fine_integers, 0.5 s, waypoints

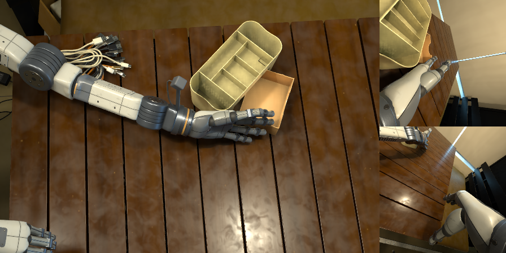R 550 -39 131, 0 0 -100, 79 62 0, 96, tips 15 -12 123, 21 106 124, 4 106 125, -13 107 122, -28 104 102. L 771 412 117, 99 -7 13, -13 -88 46, 49, tips 69 -87 87, 34 -146 93, 6 -157 97, -22 -145 97, -49 -123 83. Camera 879 44 1266, -19 26 -95, 76 65 2
55003,-3905,13071,13740,28202,-8,9600,1495,-1195,12309,2111,10564,12424,395,10617,12531,-1254,10667,12163,-2815,10435,10224,77053,41249,11681,17957,3708,20150,4940,6867,-8736,8665,3445,-14626,9264,583,-15725,9731,-2248,-14541,9684,-4916,-12319,8288

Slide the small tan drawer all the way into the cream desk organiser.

55010,-3904,13063,13743,28203,-9,9600,1493,-1193,12310,2112,10562,12425,394,10616,12531,-1256,10666,12164,-2816,10434,10224,77072,38968,11707,18204,3696,20038,4957,6869,-8739,8663,3444,-14628,9260,535,-15775,9754,-2280,-14774,9341,-4946,-12405,8216
